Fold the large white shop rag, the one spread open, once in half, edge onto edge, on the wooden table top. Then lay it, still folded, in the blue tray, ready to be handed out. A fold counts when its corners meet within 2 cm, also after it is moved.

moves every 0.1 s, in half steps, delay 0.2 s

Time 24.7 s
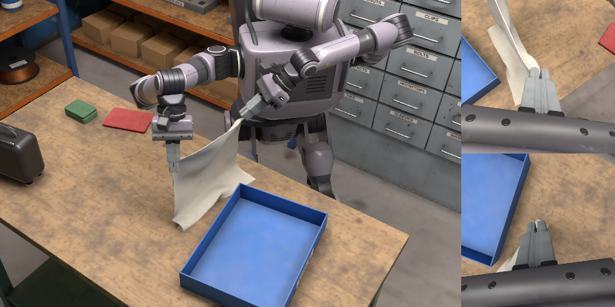C542 R468729489501592460400499494002e445722563 L512728542428567482475499597002e616685583

R517428484496500500500 L516428482499494503500
R515444485 L515444485499494503500
R513458490 L512458488e497488512
R507478495 L506478493e495492509
L499494498500498500500
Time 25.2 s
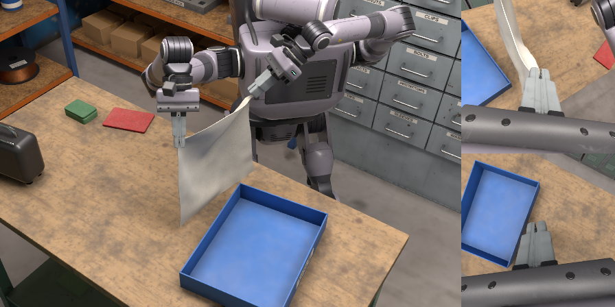C542 R473705485501587450400498494002e455709559 L518704537427564476469500595002e617681587

hold
L500500500
hold
hold
hold
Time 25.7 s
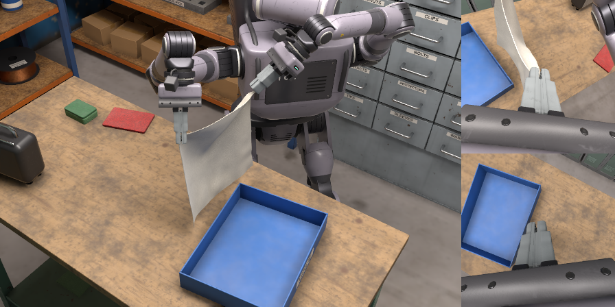C542 R474702484501587450400498494002e458707559 L518701536427564475468500595002e617680588

hold
hold
hold
hold
hold
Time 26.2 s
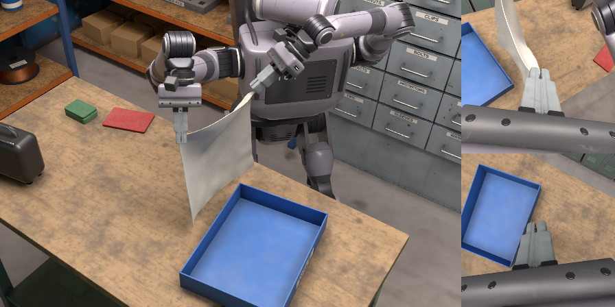C542 R474703484501587450400498494002e458707559 L518701536427564475468500595002e617680588

hold
hold
hold
hold
hold
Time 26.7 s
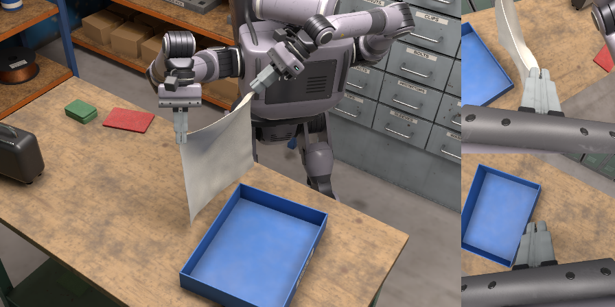C542 R474703484501587450400498494002e458707559 L518701536427564475468500595002e617680588

hold
hold
hold
hold
hold
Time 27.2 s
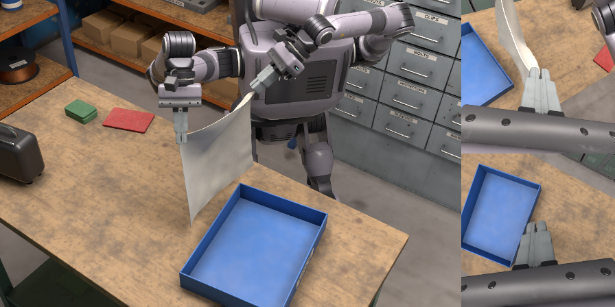C542 R474703484501587450400498494002e458707559 L518701536427564475468500595002e617680588

hold
hold
hold
hold
hold
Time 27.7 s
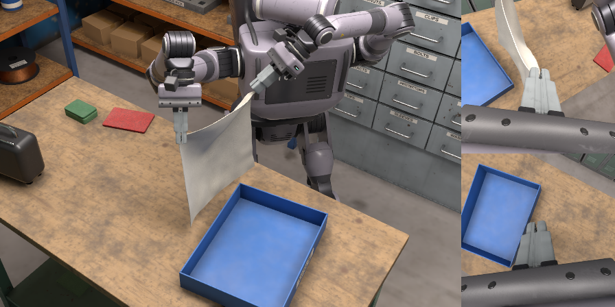C542 R474703484501587450400498494002e458707559 L518701536427564475468500595002e617680588

Le501506493
Le504516485
Le506522478
Le507524475
R500504500 L500504500499500503500
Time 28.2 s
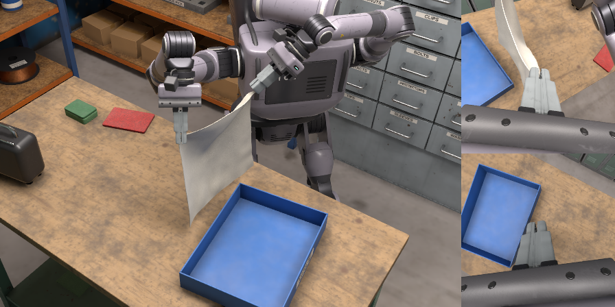C542 R474703484501587450400498494002e458707559 L518701536428564475468500595002e617682587

R500518500 L498516501497500508500
R496532502499500498500 L497530503496502511500
R488540507 L493538509498504510500
R482540514 L484540518499508507500
R475538522 L475538524499510503500
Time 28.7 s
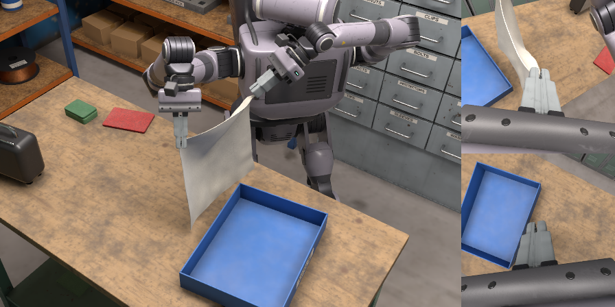C542 R474707484502586450400498494002e455710559 L518706537424560475468500595002e622686583

R471536528502500499500 L469536529500510500500e485506496
R462536534504500500500 L463536535499512498500e478504494
R457540538506500499500 L458540540499514498500e475510491
R456548539511500500500 L455548543501516497500e470516487
R454558539513500501500 L454556544501516497500e467518488
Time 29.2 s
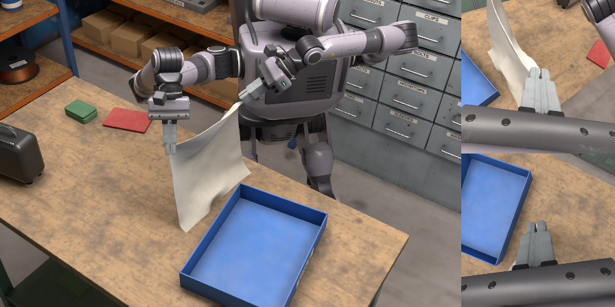C542 R466717492501587451400498494002e444719564 L510716544421558482478500598002e620689580

R452562540515500500500 L454560544500514500500
R453566542517500499500 L454564544500514500500
R456568539518500501500 L455564543501512497500
R459566537516500502500 L458564540501512497500
R464558533513500501500 L465558535500510500500
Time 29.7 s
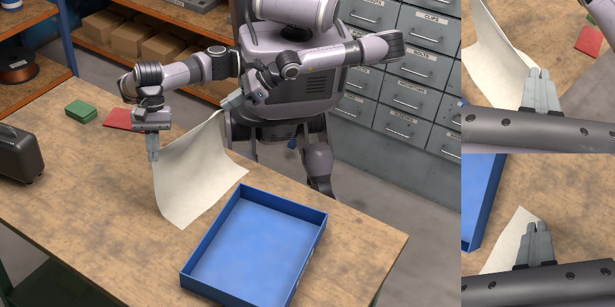C542 R454732501502592461400499494002e433727574 L498730555420559492490500600002e611694577

R470548526511500500500 L471548528501508502500
R476538521509500501500 L478536520
R482528514506500499500 L488520512500502500500
R492514508 L496506506
hold
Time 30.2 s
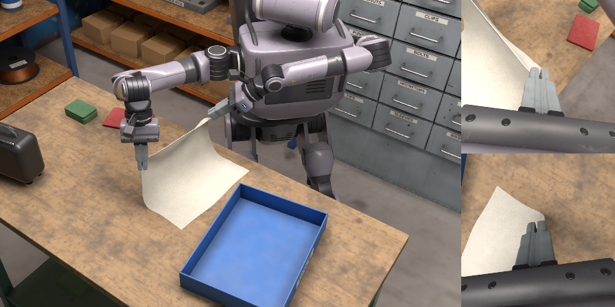C542 R445747510501596473400499494002e427732583 L489745563420560499498500600002e603700575

R500500500
L502500499
hold
L500500500500502500500
L500500500
L502500499
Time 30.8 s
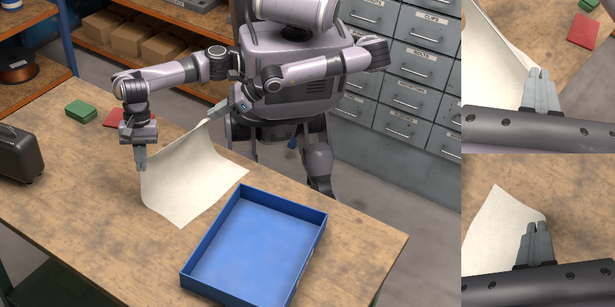C542 R444749511501596474400500494002e426732585 L489745563420560499498500600002e602700575

hold
hold
hold
R512504488505500502500 L508506492499498498500
R527508476510500502500 L517512484500494496500
R536518467512500502500 L528522475501492493500e509482507
